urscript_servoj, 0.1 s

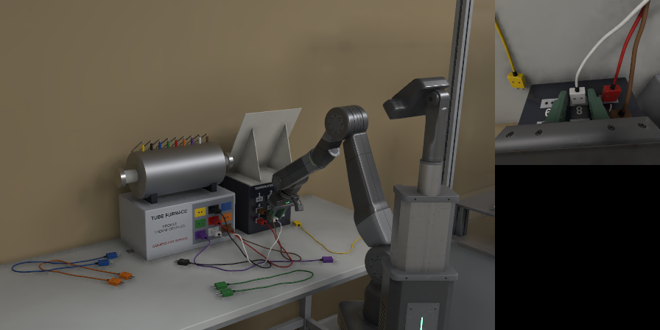R joints -38 34 90 -5 26 7, 566 307 60, 41 28 -86, -57 82 0, 34. Torso joints 330. Base. Camera -1393 466 781, 97 -3 -25, -2 -100 1
servoj([-0.6680, 0.5991, 1.5666, -0.0808, 0.4513, 0.1294])
rq_move(176)
set_torso([0.330])
set_base([0.000, 0.000, 0.0000])

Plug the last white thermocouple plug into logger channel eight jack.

servoj([-0.6684, 0.5963, 1.5674, -0.0820, 0.4534, 0.1303])
rq_move(164)
set_base([0.000, 0.000, -0.0001])
